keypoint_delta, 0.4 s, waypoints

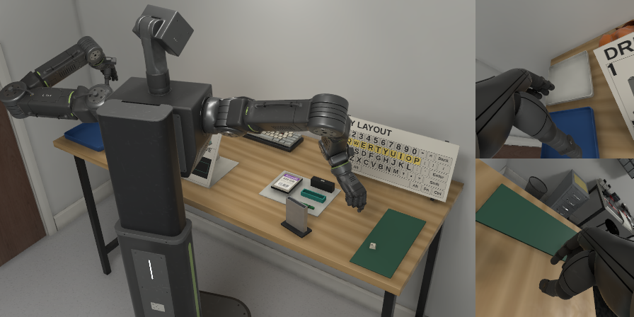R 316 1026 1292, 0 100 1, 60 1 -80, 15, tips 12 20 104, 12 59 106, 5 36 63, -8 33 55, -18 33 50. L -516 820 1822, 0 100 0, -12 0 -99, 81, tips 13 10 103, 18 -89 104, 3 -90 105, -11 -90 102, -24 -88 86. Base. Camera 1096, -2 54 84, 100 5 0

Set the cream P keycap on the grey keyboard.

R525502425522500510480499487t500500500i500500500m500500500r500500499l500500499 L498500500503501501504500501 B500500500
